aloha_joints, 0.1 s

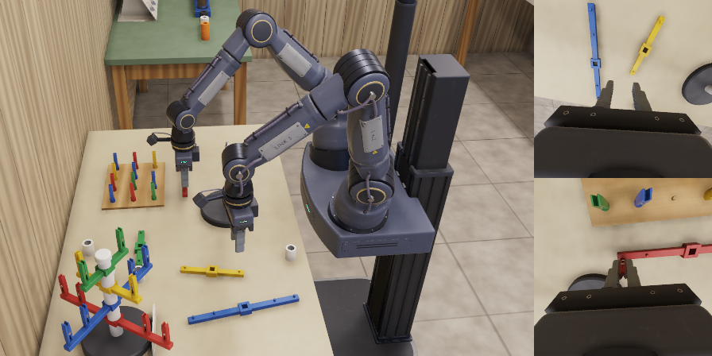R joints -20 51 -11 87 -15 47 24, 524 -92 53, 1 0 -100, 1 -100 0, 12. L joints -12 16 -23 111 -17 52 10, 398 293 151, 0 0 -100, 16 -99 0, 34. Torso joints 505. Base. Camera 480 1306 1071, -12 -80 -59, -99 12 3
[-0.211, 0.275, -0.404, 1.943, -0.304, 0.901, 0.166, 0.31, -0.357, 0.896, -0.187, 1.516, -0.269, 0.827, 0.413, 0.11, 0.505, 0.000, 0.000, 0.000]

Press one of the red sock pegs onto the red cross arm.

[-0.210, 0.276, -0.403, 1.942, -0.303, 0.901, 0.166, 0.31, -0.353, 0.915, -0.188, 1.518, -0.270, 0.807, 0.415, 0.00, 0.505, 0.000, 0.000, 0.000]
